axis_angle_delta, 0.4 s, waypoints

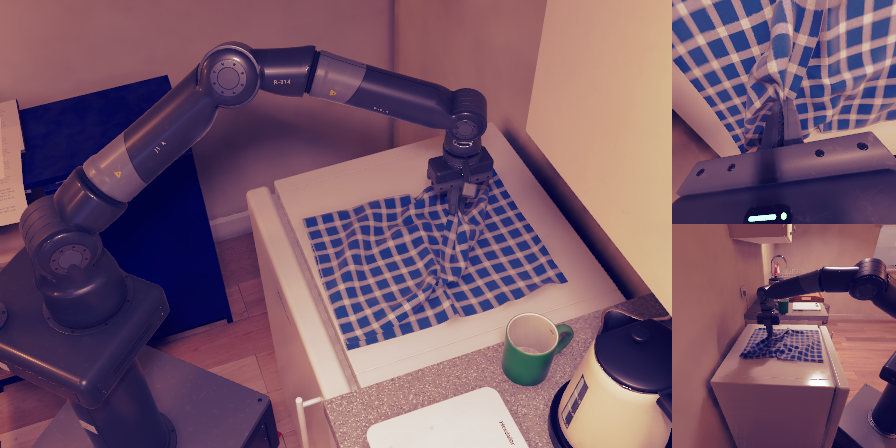R 469 -591 921, -1 1 -100, -68 73 1, 4. Camera -564 -896 2038, 59 33 -74, 44 -90 -5

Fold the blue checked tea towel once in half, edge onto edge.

position: 0.1 -0.5 1.2; rotation: 0.00 0.00 -1.00 2.5; gripper: 0.6
